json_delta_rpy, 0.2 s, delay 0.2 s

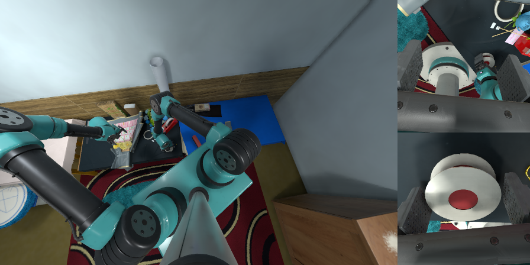R 420 -7 15, 0 0 -100, -26 -97 0, 90. L 593 216 299, 1 0 -100, 35 -94 0, 94. Camera 14 -34 1165, 29 -22 -93, -61 -79 0

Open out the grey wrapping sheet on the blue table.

{"right": {"position": {"x": -3.2, "y": -8.2, "z": 38.4}, "rotation": {"roll": 0.1, "pitch": -0.1, "yaw": -0.2}, "grip": 0.93}}
